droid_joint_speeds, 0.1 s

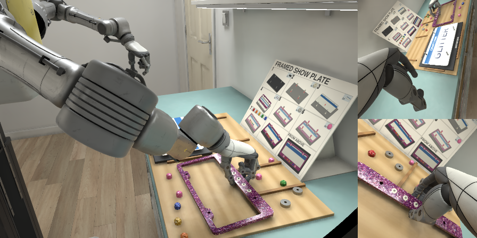R joints 53 59 -92 104 12 -47 94, 641 -245 27, 6 0 -100, 100 8 6, 24, tips 15 27 134, 26 67 136, 7 68 135, -11 44 64. L joints -19 96 2 137 83 -37 -2, 431 386 211, 0 0 -100, -71 71 0, 18, tips 16 -27 122, 17 -75 124, 7 -47 80, -11 -43 72. Torso joints 790. Base. Camera 364 -862 500, 17 91 -39, 98 -21 -7

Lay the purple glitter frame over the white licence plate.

[0.17, 0.15, 0.02, 0.26, 0.23, -0.11, -0.13, 0.91, -0.004, 0.004, -0.010, 0.000, 0.000, 0.000, 0.000, 0.000, 0.000, 0.000, 0.000, 0.000, -0.02, 0.00, 0.02, 0.00, 0.00, 0.00, 0.00, 0.83, 0.000, 0.000, 0.000, 0.000, 0.000, 0.000, 0.000, 0.000, 0.000, 0.000, 0.000, 0.000, 0.000, 0.000, 0.000, 0.00]
